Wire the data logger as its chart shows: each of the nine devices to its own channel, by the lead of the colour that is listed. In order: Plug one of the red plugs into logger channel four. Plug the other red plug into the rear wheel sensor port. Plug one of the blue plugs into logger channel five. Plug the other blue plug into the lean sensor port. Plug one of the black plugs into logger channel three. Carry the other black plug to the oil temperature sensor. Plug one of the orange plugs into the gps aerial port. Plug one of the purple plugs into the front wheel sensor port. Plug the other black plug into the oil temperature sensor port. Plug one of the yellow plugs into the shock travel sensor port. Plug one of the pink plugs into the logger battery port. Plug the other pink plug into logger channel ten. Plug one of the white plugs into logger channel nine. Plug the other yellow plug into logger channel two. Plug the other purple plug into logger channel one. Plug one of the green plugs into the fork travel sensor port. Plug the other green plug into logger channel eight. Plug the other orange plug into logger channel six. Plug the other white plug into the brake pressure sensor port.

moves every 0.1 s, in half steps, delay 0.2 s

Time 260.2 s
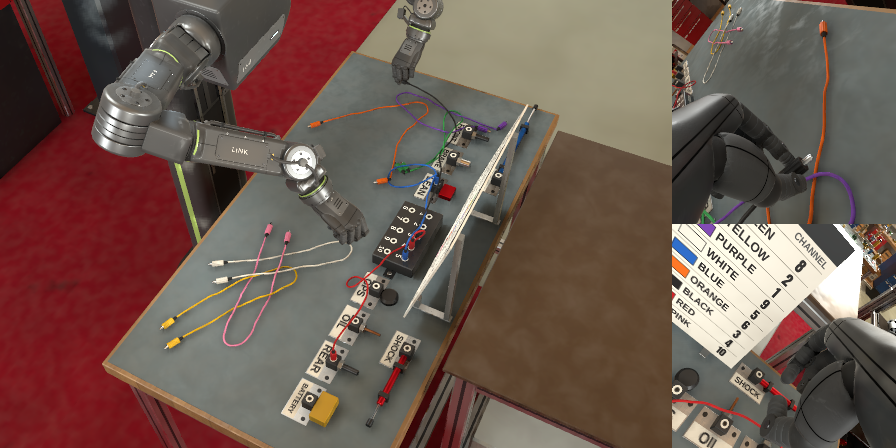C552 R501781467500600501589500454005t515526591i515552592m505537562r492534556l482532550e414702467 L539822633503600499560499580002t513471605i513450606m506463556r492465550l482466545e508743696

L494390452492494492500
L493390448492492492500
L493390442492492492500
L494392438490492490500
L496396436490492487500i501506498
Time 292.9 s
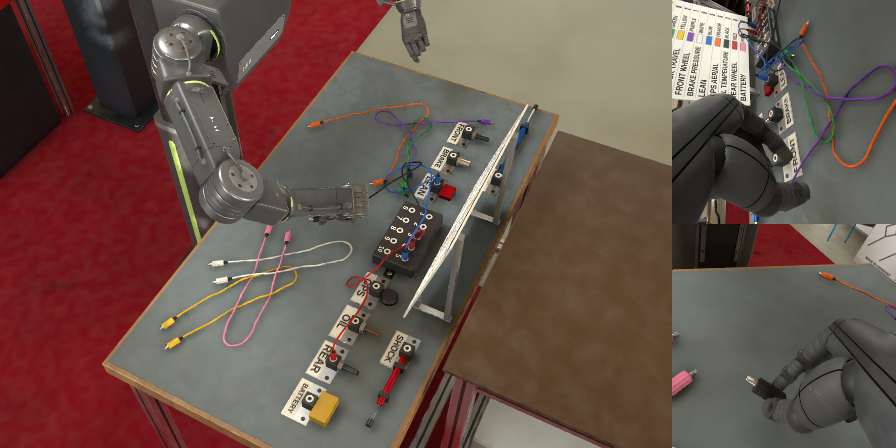C552 R486832520472596498494501600002t513529604i513550606m506537556r492534550l482534545e447751470 L549809638534594496511500599012t512478605i513443605m505463562r492466555l482467550e494727705

R493488439500522460500
R496490442497522460500
R497494443496520459500
R496494445493520459500
R496496445493520459500
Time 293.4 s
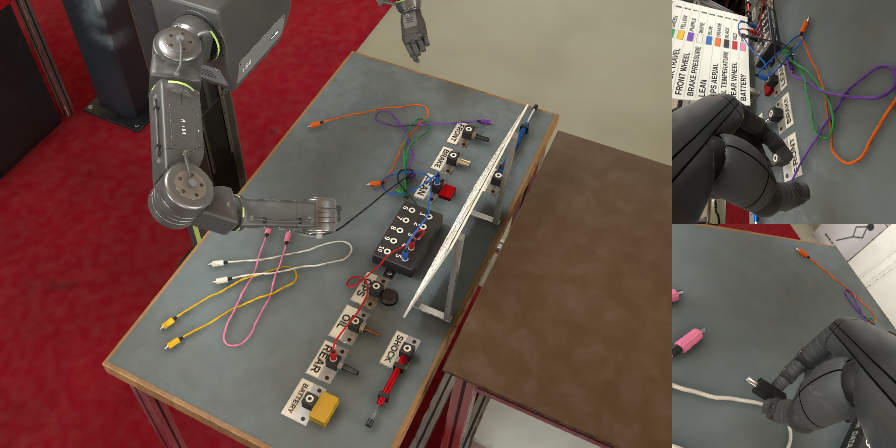C552 R487828505505600499512500599002t512529604i513550606m506537556r492534550l482534545e422746463 L549809638534594496511500599012t512478605i513443605m505463562r492466555l482467550e493727705

R497496446492522460500
R497500446492522460500
R499500448489522460500
R500502446489520460500
R503504446486520460500
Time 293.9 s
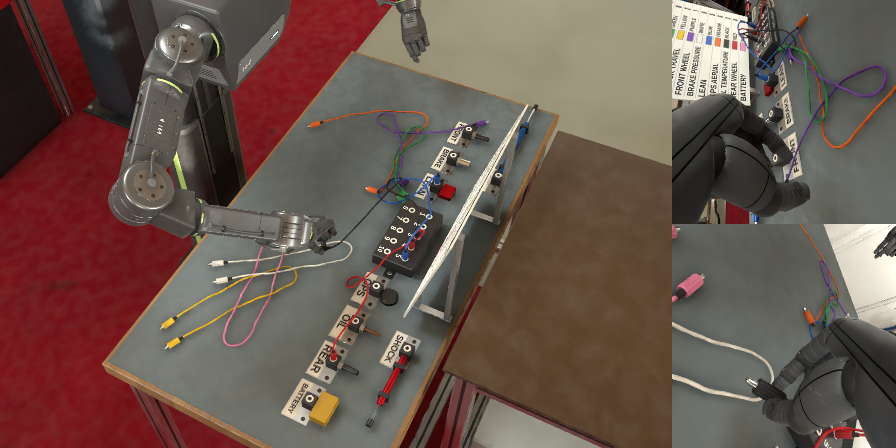C552 R487826494531595492526500597002t512529604i513550606m506537556r492534550l482534545e409744464 L549809638534594496511500599012t512478605i513443605m505463562r492466555l482467550e494727705

R504506448485522462500
R506506446482522462500
R506506446482522462500
R507508448482520465500
R510508453482518467500
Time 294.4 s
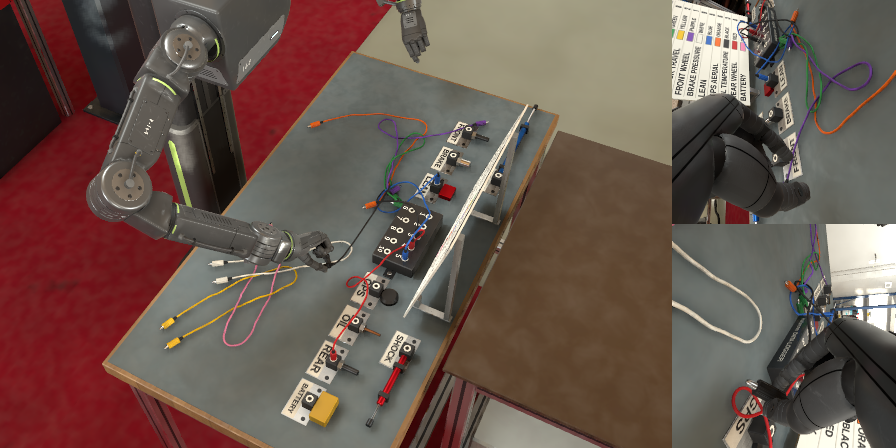C552 R490826481557578474542500591002t512529604i513550606m506537556r492534550l482534545e398746466 L549809638534594496511500599012t512478605i513443605m505463562r492466555l482467550e494727705

R516508453482520467500t503506499r500501499
R518508448480522466500
R523512438477524466500
R526516432475524466500
R531518435477522469500
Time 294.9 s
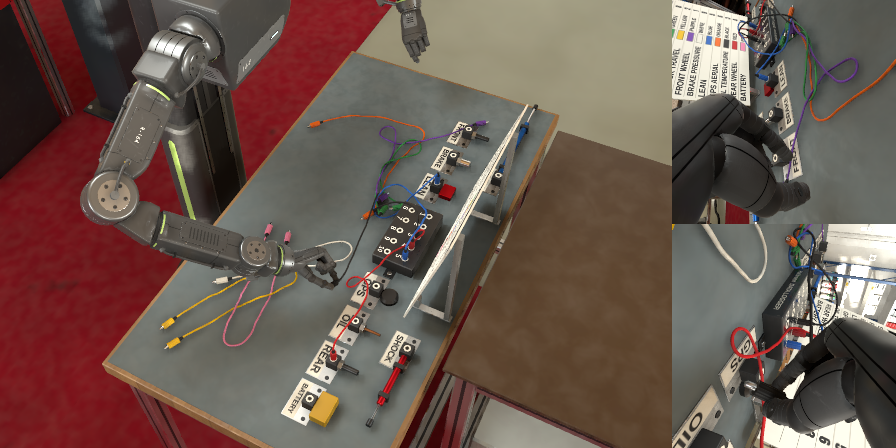C552 R494826469569558456554500584002t512529605i513550606m506537556r492535549l482534545e389763476 L549809638534594496511500599012t512478605i513443605m505463562r492466555l482467550e494727705

R537518443482518476500
R540516460487512484500
R535518476e537552534
R525514489497504494500
Rt503507498
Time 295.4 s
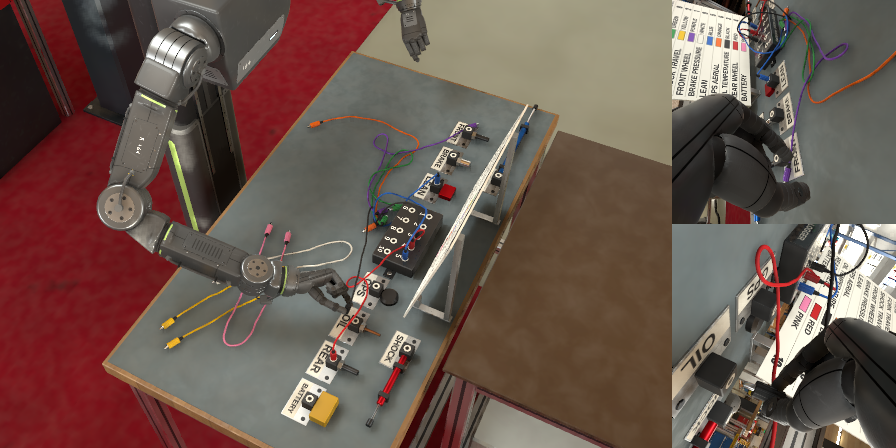C552 R500828457571539441564500577001t512529605i513549606m506537556r492535549l482534545e391781488 L549809638534594496511500599012t512478605i513443605m505463562r492466555l482467550e493727705

hold
hold
Rt499503499
Rt498497501i500503501m500500503r500499502l500499502
Rt498501501i500499501m500500507r500499506l500499505
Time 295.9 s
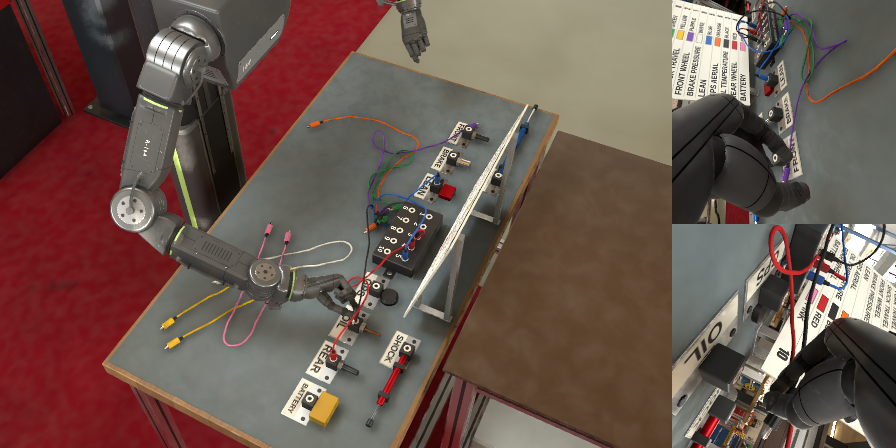C552 R504829455571536439565500576000t515534604i514545604m506537556r492535549l482534545e395786492 L549809638534594496511500599012t512478605i513443605m505463562r492466555l482467550e494727705

hold
Rt499504500i500496500
Rt500504499i500496499m500500501
Rt501508497i502491497m500500498r500500498l500500498
Rt501513495i502486495m500500497e500502503
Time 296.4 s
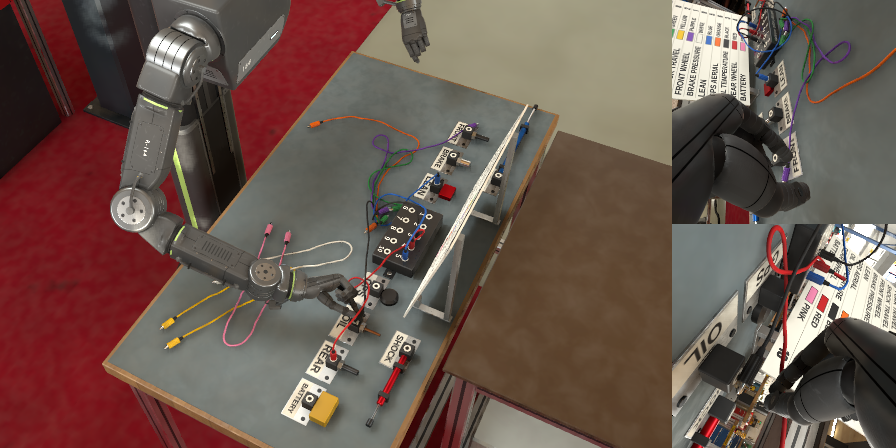C552 R504829455571536439565500576000t513534605i514545606m506537562r492534555l482533550e395786492 L549809638534594496511500599012t512478605i513443605m505463562r492466555l482467550e494727705

Rt502514495i503486494r500500498l501500498e503514517
Rm500500497r500500498l501500498e504526533
R500500500t502514495i503486494r500500498e510536544
Rm500500497r500500498l500500498e514540551
R496502501501500504500r499500498l500500498e510528538
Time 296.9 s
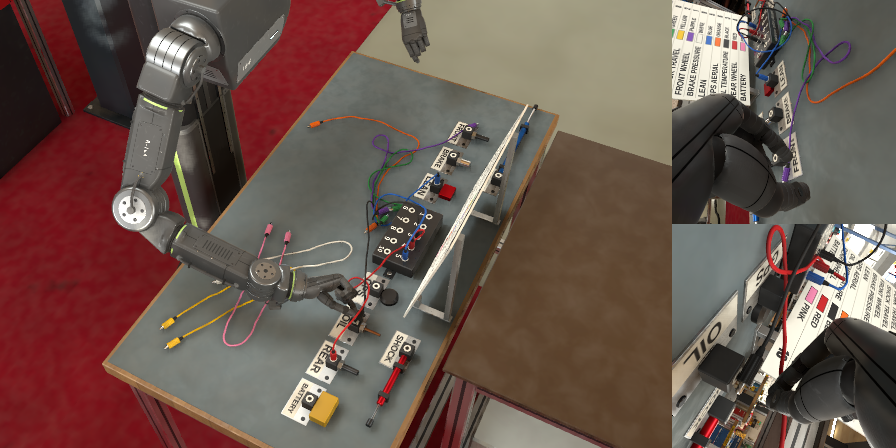C552 R504829455571536439565500576000t512535604i514543605m506537559r492534552l483533547e396790497 L549809638534594496511500599012t512478605i513443605m505463562r492466555l482467550e494727705

R492504503504500507500m500500497r499500498
R492502503510504513500r500500498l500500498
R497500506517508517500m500500498r500501498
R500500506521516521500m500501498r500501498l500501498
R503498508521522521500
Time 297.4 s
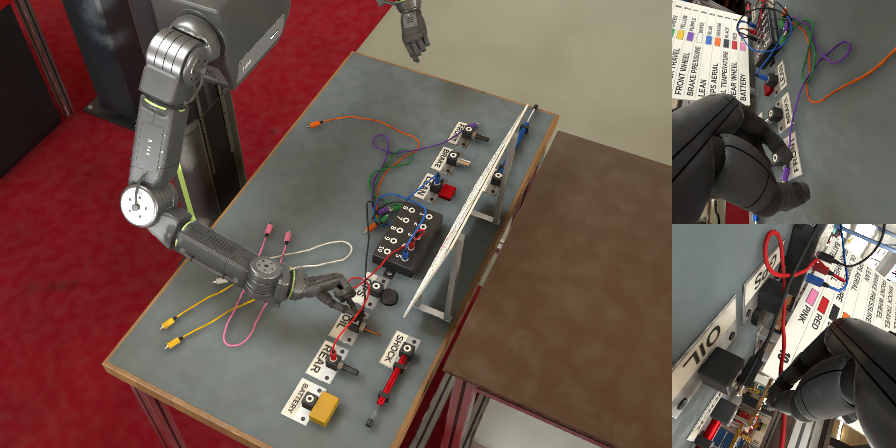C552 R503829456568542440566500575000t512536604i514543605m506537555r492534549l482533545e396791498 L549809638534594496511500599012t512478605i513443605m505463562r492466555l482467550e494727705

R506498508521528518500r500501499
R506496508523532517500r500501499l500501499
R504498504521536516500
R503498503521538516500
R503500500521538513500
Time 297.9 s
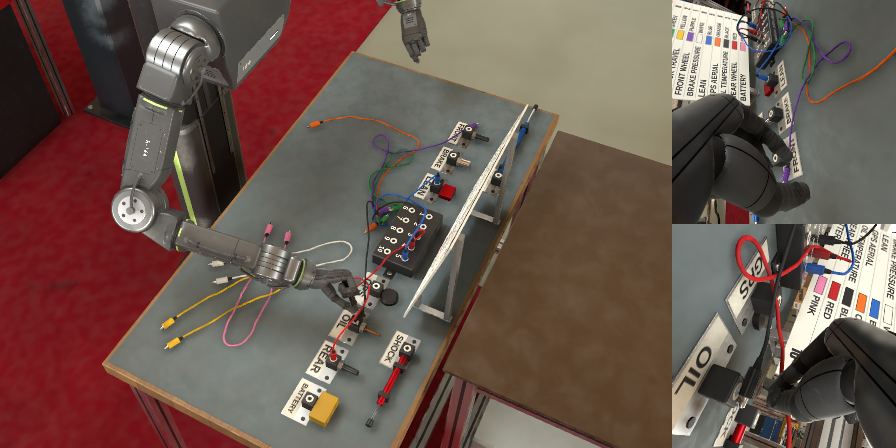C552 R504829458552559438577500564000t512536604i514543605m506538553r492535547l482534543e396787493 L549809638534594496511500599012t512478605i513443605m505463562r492466555l482467550e494727705

R504500501520538511500
R504500501520540509500
R504500501520540509500
R506500503520540509500
R507500504520538506500
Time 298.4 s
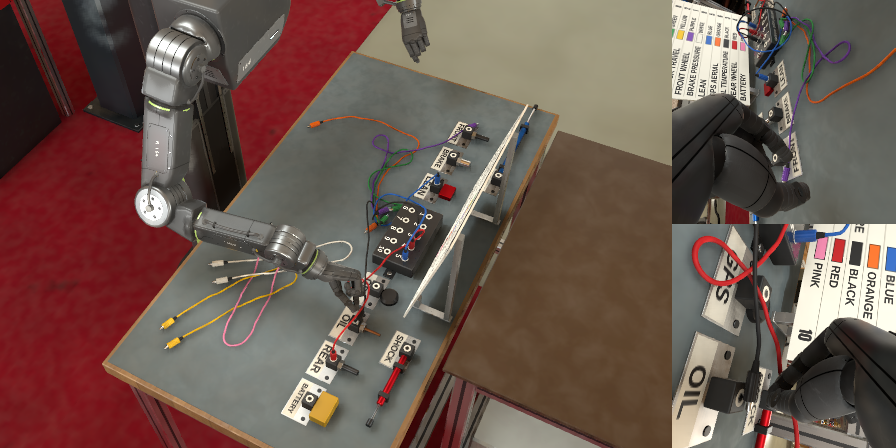C552 R504829458525574438593499537000t512536604i514543605m506538553r492536547l482535542e406799508 L549809638534594496511500599012t512478605i513443605m505463562r492466555l482467550e494727705

R507502504518538504500
R506502503517540503500
R504502501517540503500
R504502501516540501500e542508523
R504502501514542500500t502511496i502489496r500500501l500500501e533502510
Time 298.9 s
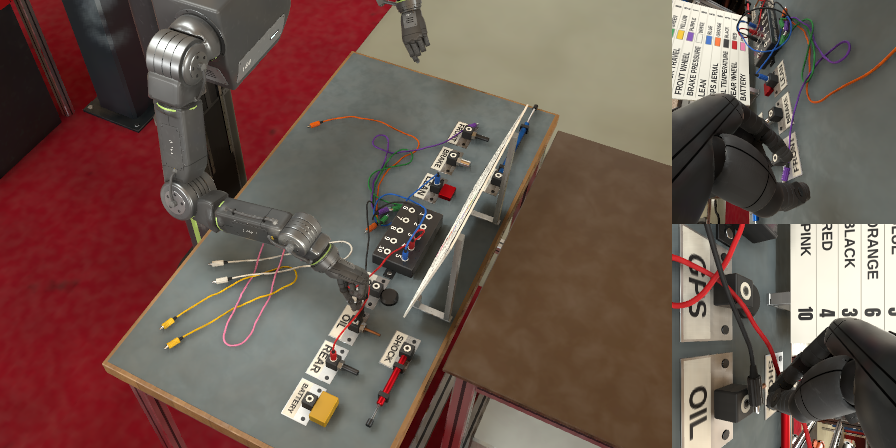C552 R505830458505583445600500508000t512536604i514543605m506538553r492536547l482535542e418804517 L549809638534594496511500599012t512478605i513443605m505463562r492466555l482467550e494727705

R507504501511542500500t501500498i500499498m500499504r500498502l501499503e528500503
R507502501508542497500t501490500i499510500m500500505r500499505l501498506e527498501
R508502500504538499500t501487500i498513500m500498507r500499504l500499504e527498499
R507502499501532499500i499511501m500499506e521498496
R506504497500524500500r500500502l500500501
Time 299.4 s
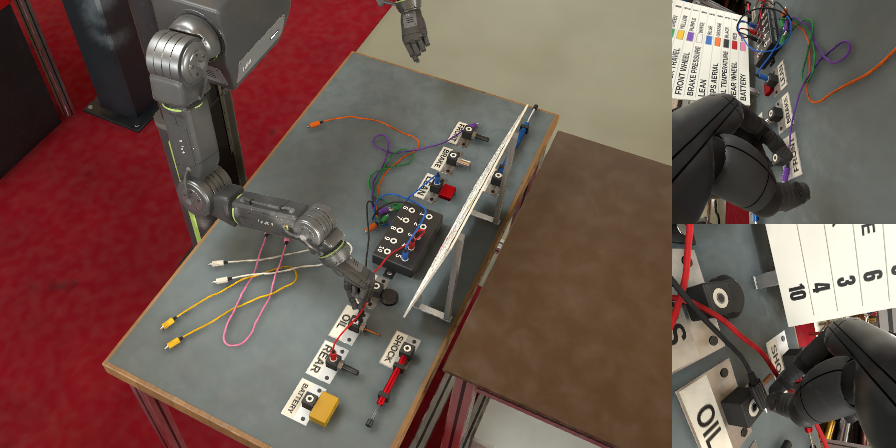C552 R506830459489588454597500477000t512532604i514547605m506537557r492534551l482533547e424804519 L549809638534594496511500599012t512478605i513443605m505463562r492466555l482467550e494727705

R503504497500516500500l500500501e513498493
R501502499r500500502
Rr500500502l500500501
Rr500500502l501499502
hold
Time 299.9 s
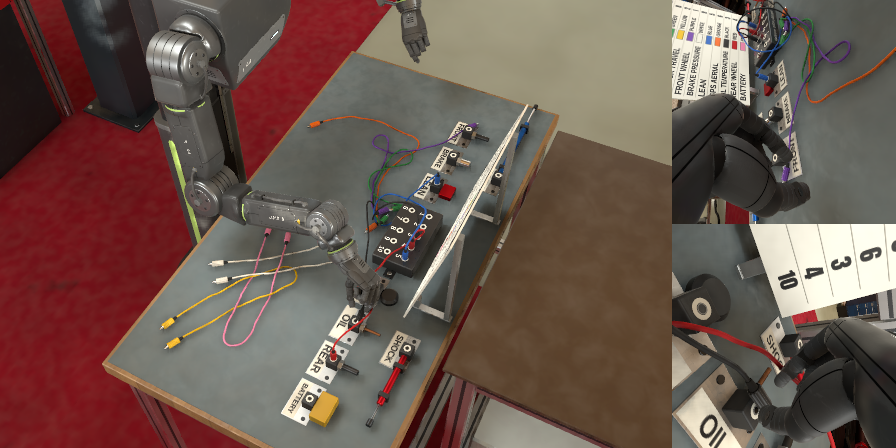C552 R507830459483588457593500463010t513523604i513555606m506536562r492534554l482533548e427804518 L549809638534594496511500599012t512478605i513443605m505463562r492466555l482467550e494727705

hold
hold
hold
R499506499e499498493
R499512499
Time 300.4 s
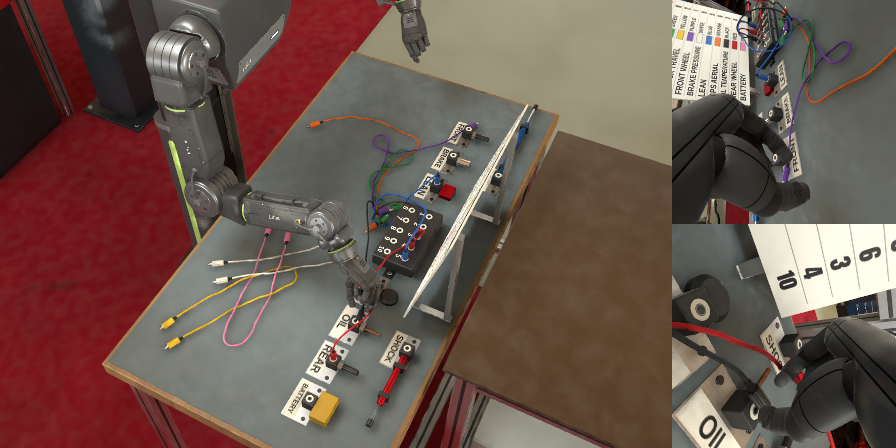C552 R507830459483588457593500463010t513523604i513555606m506536562r492534555l483532550e427804518 L549809638534594496511500599012t512478605i513443605m505463562r492466555l482467550e494727705

R499518499e496496490
R499522499501502499500
R499522499e497498492
R499520499
R500516497e497496489
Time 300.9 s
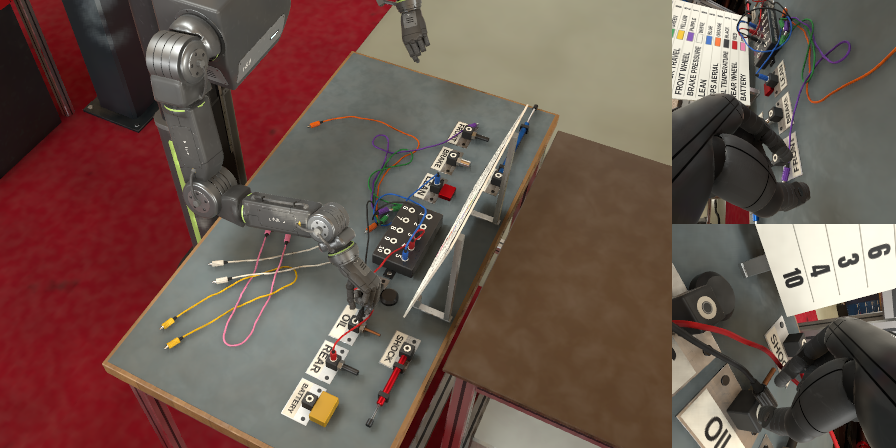C552 R507833458483588457593500463010t513523604i513555606m506536562r492534555l483532550e426803517 L549809638534594496511500599012t512478605i513443605m505463562r492466555l482467550e494727705

R500512497
hold
hold
hold
Rt500502500i500495499
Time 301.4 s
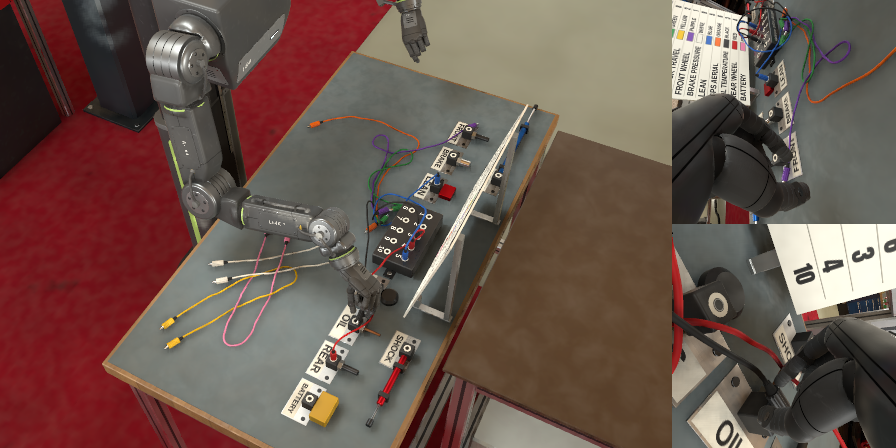C552 R508836458483589457593500462010t513523604i513555606m506536562r492534555l483532550e425803515 L549809638534594496511500599012t512478605i513443605m505463562r492466555l482467550e494727705

Rt500504500i501493499
Rt500504500
Rt499504500i500496500
Rt499500500i500499500
Rt500505499i500496499m500500499r500500499l500500499
Rt501507498i501494498m500500498r500500497l500500498
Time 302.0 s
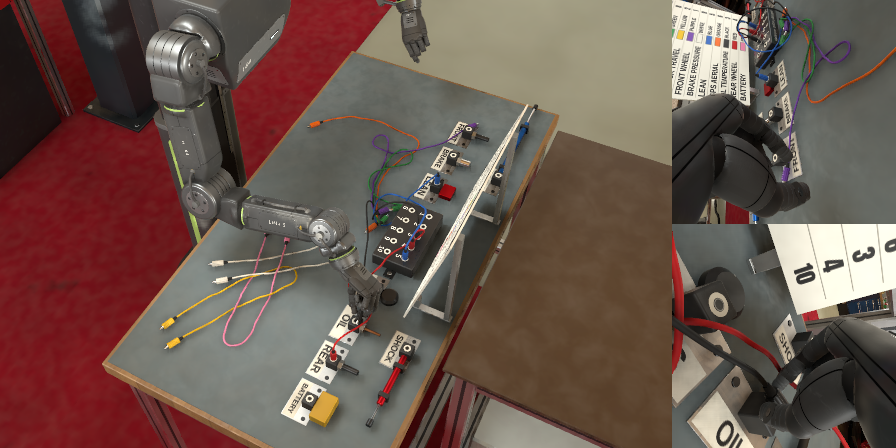C552 R508836458483589457593500462004t513526604i514550605m506536562r492534555l483532550e425803515 L549809638534594496511500599012t512478605i513443605m505463562r492466555l482467550e494727705

Rm500500497
Rm500500497l500500498
Rm500500497r500500498l500500498
Rm500500497r500500498
Rr500500498l500501498
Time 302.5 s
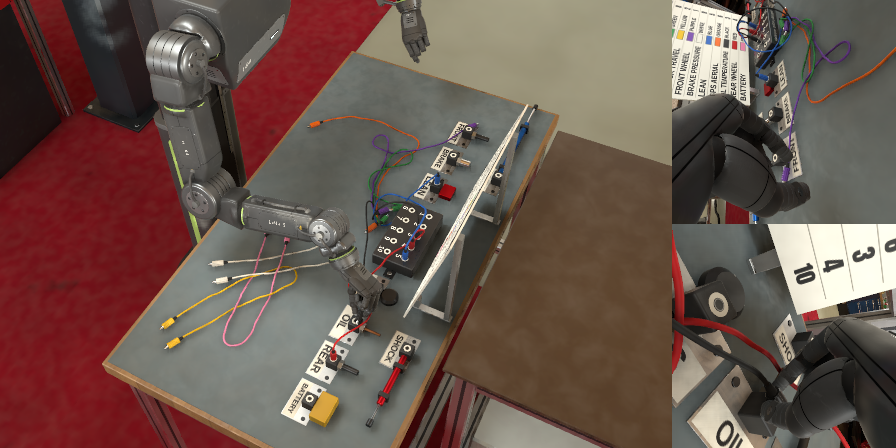C552 R508836458483589457593500462003t513527604i513549605m506536558r492534552l482533547e425803515 L549809638534594496511500599012t512478605i513443605m505463562r492466555l482467550e494727705

hold
Re485488462
R499500499m500501499r500501499l500501499e470472425
Re466458398
R496502499e470446394
Re479438397
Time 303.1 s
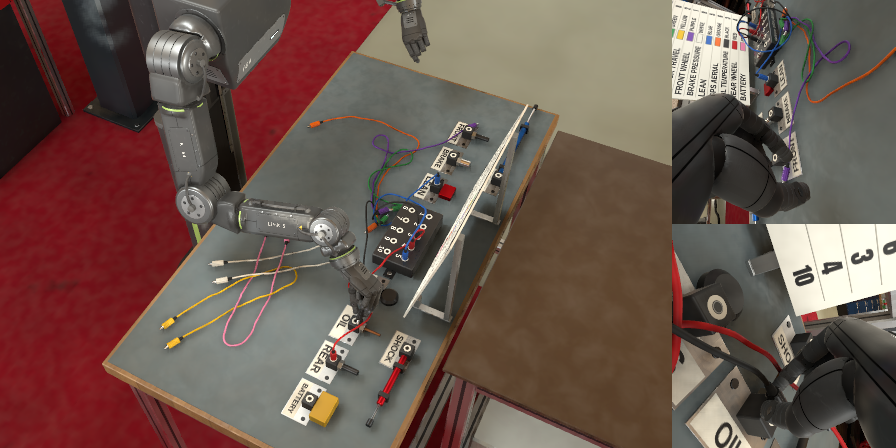C552 R508835458483588457593500463003t513527604i513549605m506537556r492535550l482534545e423801510 L549809639534594496511500599012t512478605i513443605m505463562r492466555l482467550e494727705

Re487432402
R496504499e497428409
Re504426417
Re513424425
R496502499e518426434
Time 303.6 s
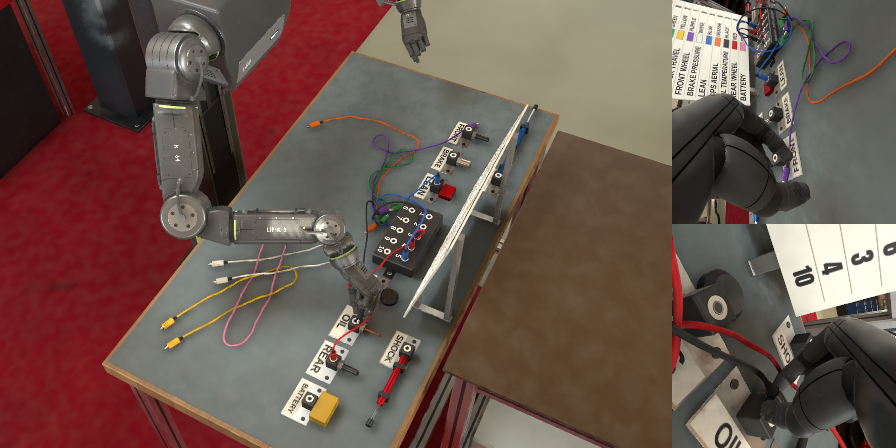C552 R508836458483588456593500463003t513527604i513549605m506537556r492535550l482534545e419785486 L549809638534594496511500599012t512478605i513443605m505463562r492466555l482467550e494727705

Re523426441
Re526428449
Re530430456
Re531432463
R493498499e527442470
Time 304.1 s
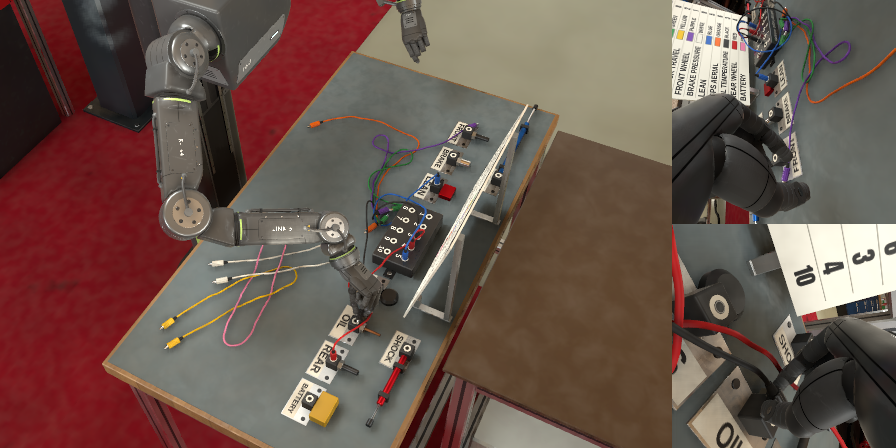C552 R508836458483589457593500463003t513527604i513549605m506537556r492535550l482534545e424770473 L549809638534594496511500599012t512478605i513443605m505463562r492466555l482467550e494727705

R490490501503500500500
R487480504508500497500
R483470508517500494500
R480466508525502489500
R479470504534504486500
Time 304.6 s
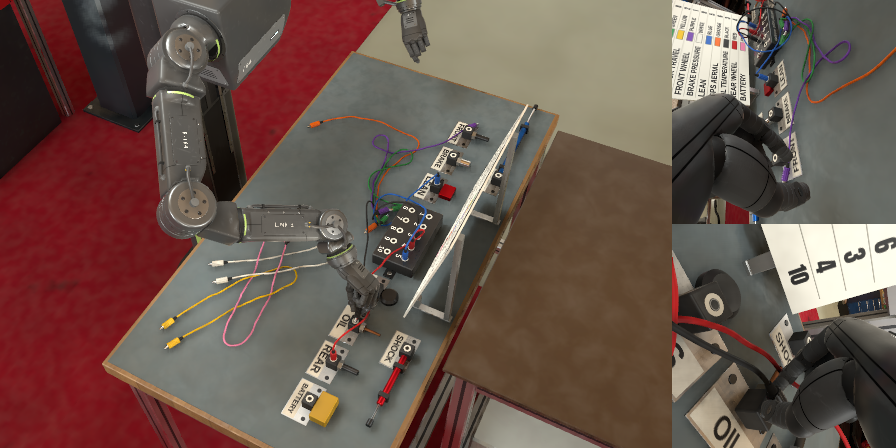C552 R507833459484590459593500463003t513527604i513549605m506537556r492535550l482534545e426762469 L549809638534594496511500599012t512478605i513443605m505463562r492466555l482467550e494727705

R480476503540508483500
R482484501540512483500
R484488499538518482500
R484490499537522480500
R486492497537524480500
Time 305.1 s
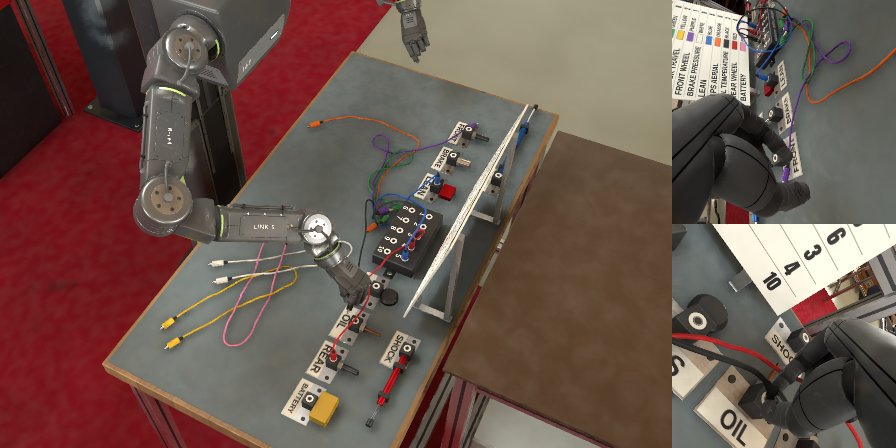C552 R502828461494599487590500456003t513528604i513549605m506537556r492535550l482534545e415755466 L549809638534594496511500599012t512478605i513443605m505463562r492466555l482467550e494727705

R486494497534526480500
R486496497533526479500
R486498497530528479500
R489498497528530477500
R487500499527530476500
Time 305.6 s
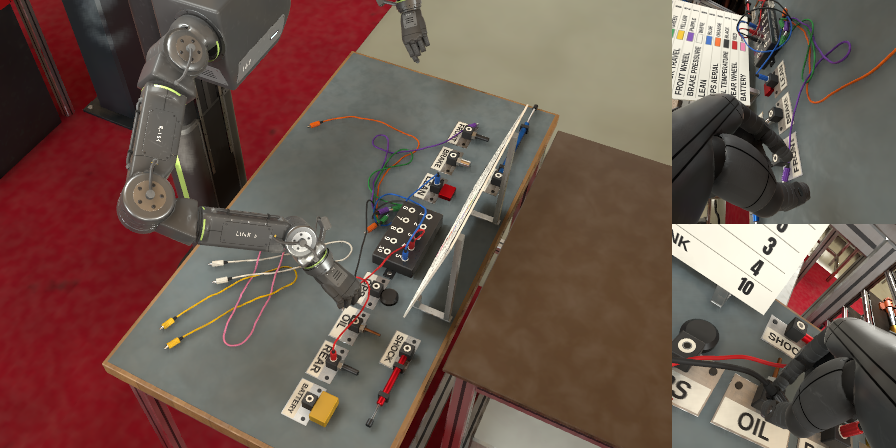C552 R500827461510599512579500439003t513528604i513549605m506537556r492535550l482534545e409753466 L549809638534594496511500599012t512478605i513443605m505463562r492466555l482467550e494727705

R487500499525530475500
R487500499523530475500
R487502499523532475500
R487504499521532473500
R487504499518534473500e477504508
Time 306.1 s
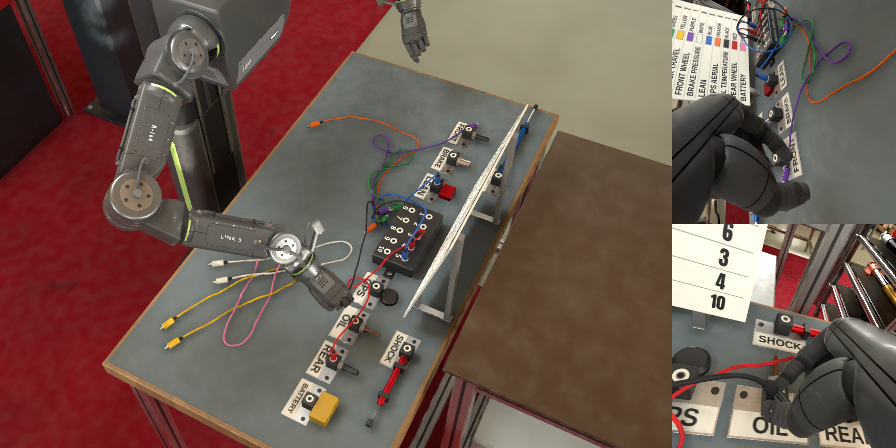C552 R499826461532591526563500422003t513528604i513549605m506537556r492535550l482534545e403753467 L549809638534594496511500599012t512478605i513443605m505463562r492466555l482467550e494727705

R489506500517534472500
R490504501516534470500
R490506501514534472500
R490504501513536470500
R492506503511536472500
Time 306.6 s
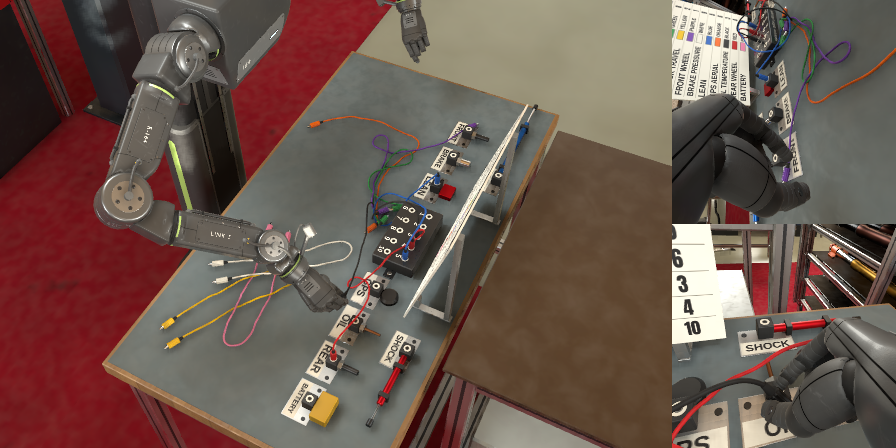C552 R497826461556579526542500409003t513528604i513549605m506537556r492535550l482534545e398756470 L549809638534594496511500599012t512478605i513443605m505463562r492466555l482467550e494726704

R492506500510538470500e486532517
R493506501507538470500
R493504501504538470500
R494504503503538472500
R494506500503538472500
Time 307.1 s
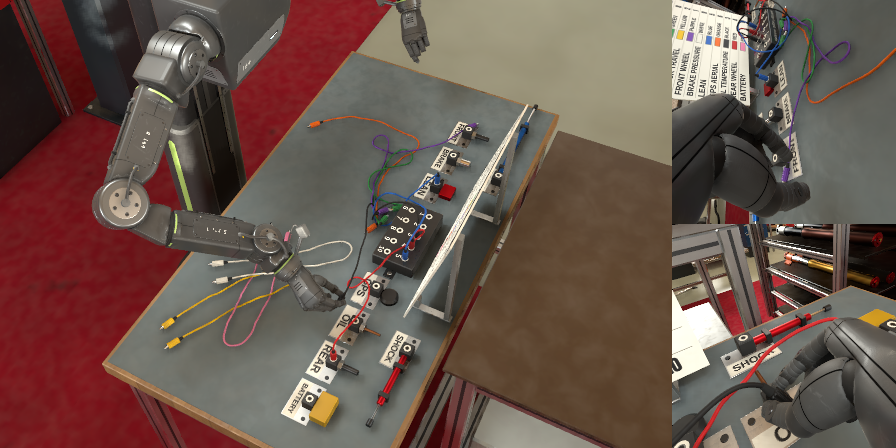C552 R497827461577563512515500401003t512528604i513549605m506537556r492535550l482534545e395764474 L549809638534594496511500599012t512478605i513443605m505463562r492466555l482467550e494727705

R497506500500538472500e497562545
R499508501499540473500e496576561
R499508501496540476500e498586575
R497510500496542479500e506588582
R500510497496544482500e517584585
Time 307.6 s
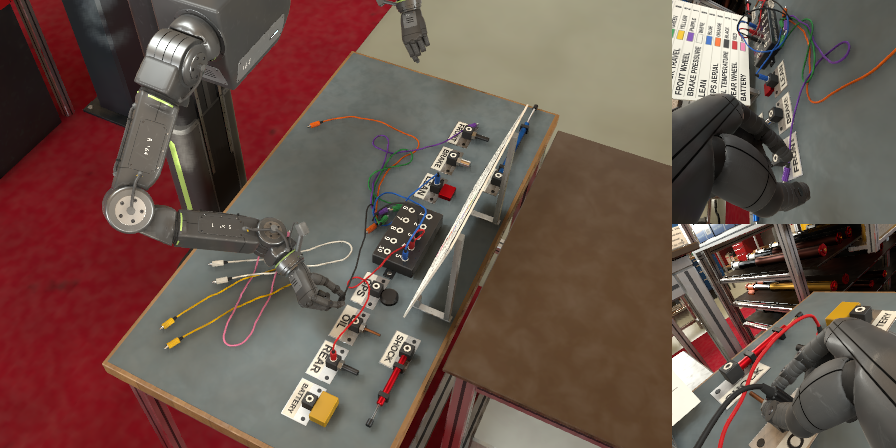C552 R497827460588546488486500401003t512528604i513549605m506537556r492535550l482534545e394779485 L549809638534594496511500599012t512478605i513443605m505463562r492466555l482467550e494727705

R504510496496546484500
R511512494496546487500
R517510492497544492500
R524516490499540496500
R528516489499532499500
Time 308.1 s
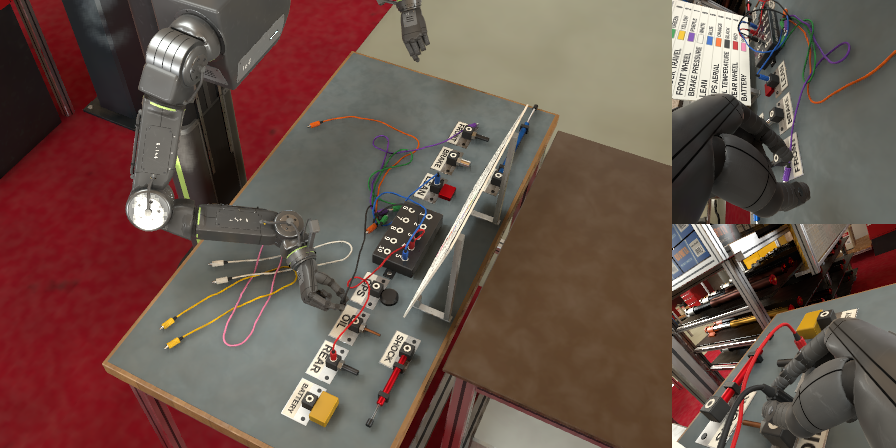C552 R498828458583535458455500411003t512528604i514549605m506537556r492535550l482534545e401794501 L549809638534594496511500599012t512478605i513443605m505463562r492466555l482467550e493726705

R528514489500520500500t503505499
R521512490500510500500
hold
R501502496500502500500
hold
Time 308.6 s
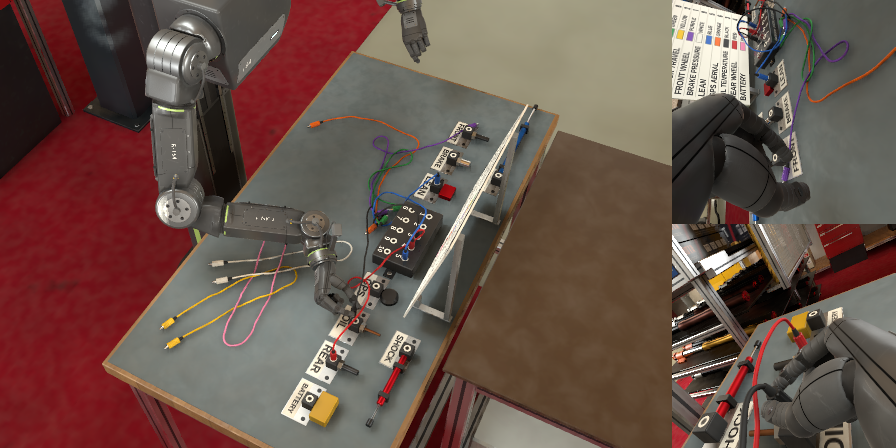C552 R503830455576535445442500419003t513527604i514548605m506537556r492535550l482534545e412799506 L549809638534594496511500599012t512478605i513443605m505463562r492466555l482467550e494727705

Rt502504499i500497499
Rm500500501r500500501l500500501
hold
hold
hold
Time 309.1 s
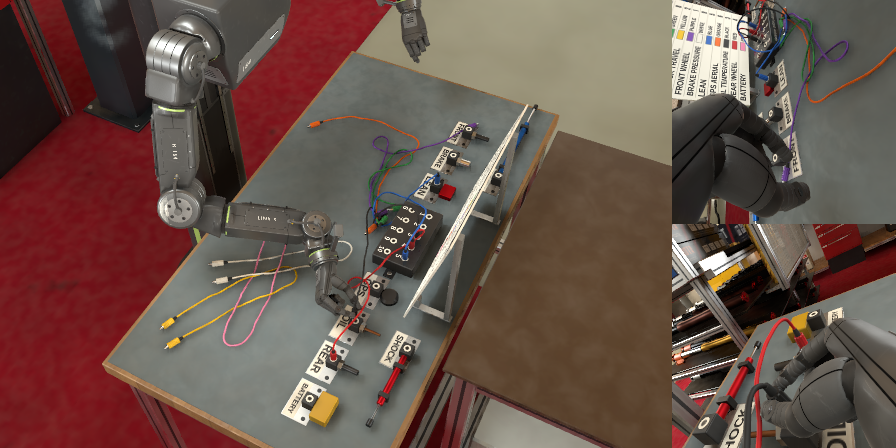C552 R503830455576535445441500419003t513527604i513549605m506537556r492535550l482534545e412799506 L549809638534594496511500599012t512478605i513443605m505463562r492466555l482467550e494727705

R501506501
R503508503e506508514
R506510503
R501512501t500504499e506510523
R500512500
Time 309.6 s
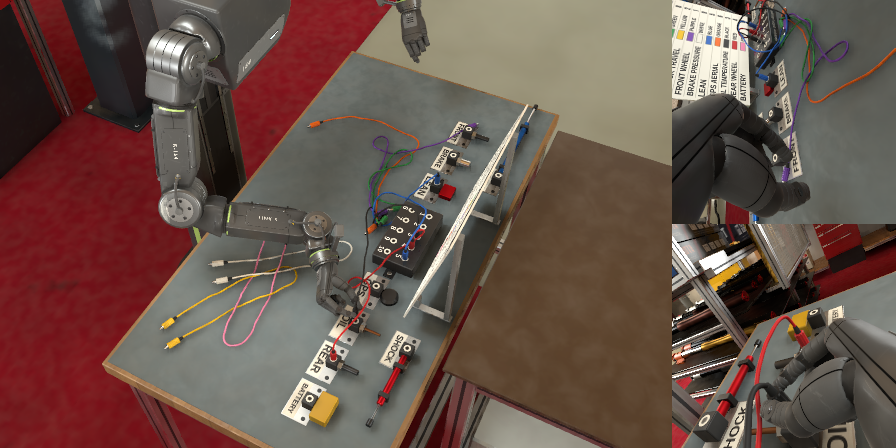C552 R504831456576535445441500419003t513527604i513549605m506537557r492535550l482534546e413799507 L549809638534594496511500599012t512478605i513443605m505463562r492466555l482467550e494727705

R497512500e501508521
R496508499
Re500508520
R497506497
R497506494e501508518
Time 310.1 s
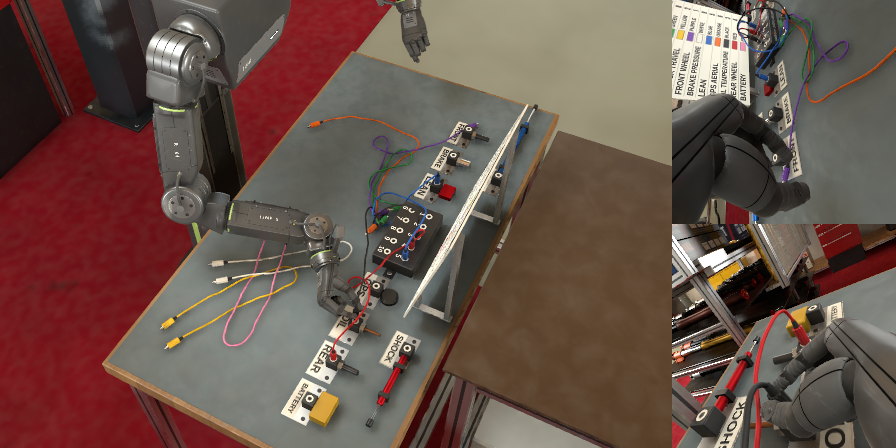C552 R504832456576535445442500419003t513527604i513548605m506537557r492535550l482534546e414802512 L549809639534594496511500599012t512478605i513443605m505463562r492466555l482467550e494727705

R496506493
Re501506518
R496504496t500505499i501496499
R496504496e501506521
Rr500500499
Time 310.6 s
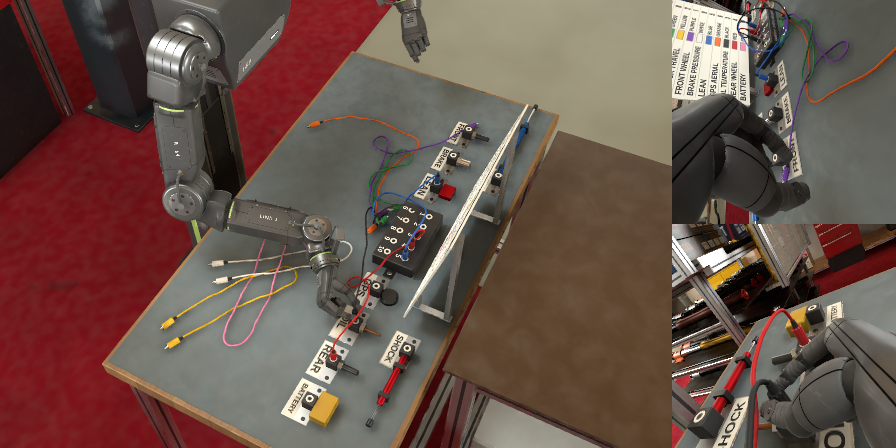C552 R504833455576535445442500419002t513527604i514547605m506537557r492535550l482534546e414803515 L549809639534594496511500599012t512478605i513443605m505463562r492466555l482467550e494727705

Rm500500499l500500499
hold
hold
R499504499t500510497i501493497
R501504499t500514495i501488495m500500499r499501499
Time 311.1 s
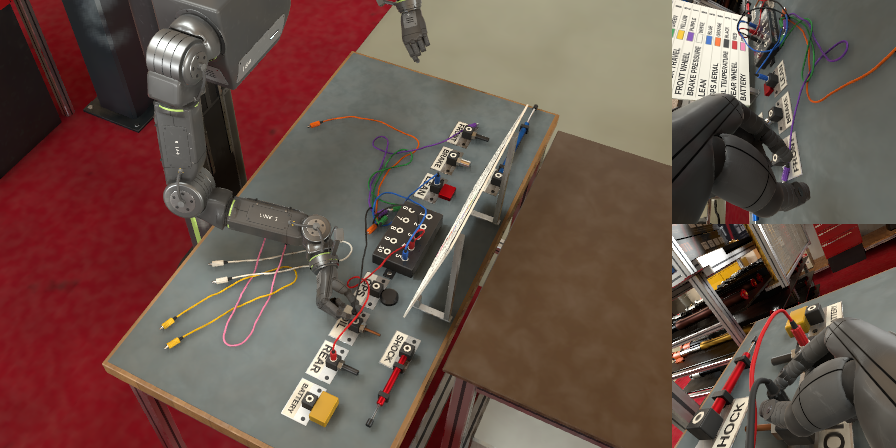C552 R503833455576535445442500419002t514527604i514547605m506537556r492535550l482534545e414803517 L549809639534594496511500599012t512478605i513443605m505463562r492466555l482467550e494727705

R503504497t500514495m500500498r499501498l500501499
R501506496t500514495i502489496l500501498
R501510496m500500498
R500514497r500500499
R500514500i501493497
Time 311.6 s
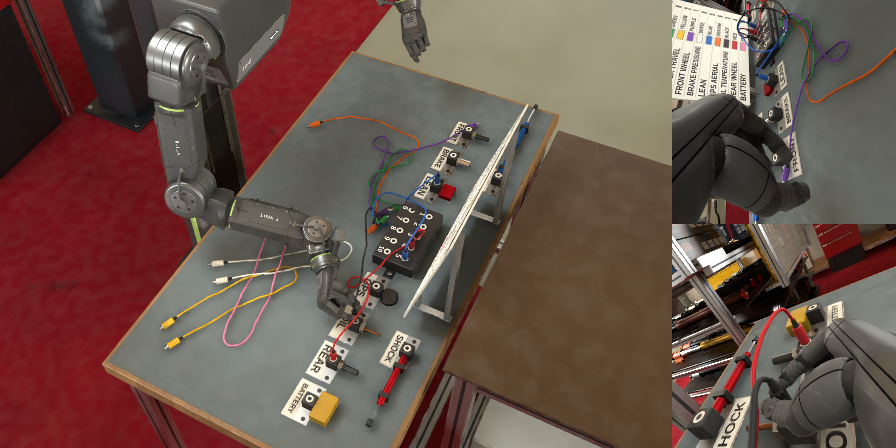C552 R504834454576535445441500419000t513534602i514542603m506537554r491536548l481535543e415803517 L549809638534594496511500599012t512478605i513443605m505463562r492466555l482467550e494727705

R500514500i501492497
R499512499
R500512497t500509497
R499510499t501510497i502492496
R499508499
